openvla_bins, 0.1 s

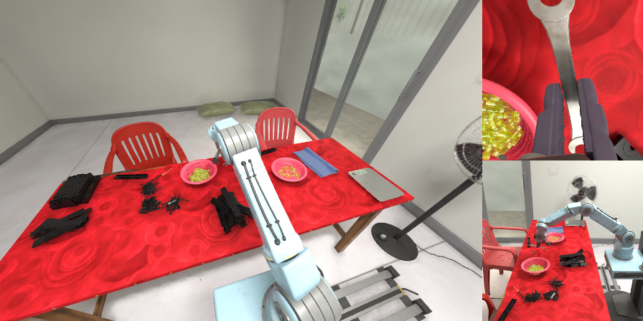R -80 -22 899, 11 56 82, 98 9 -20, 12. Base. Camera 678, 0 -77 -63

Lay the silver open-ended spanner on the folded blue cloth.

128 128 128 128 128 128 0 128 105 128
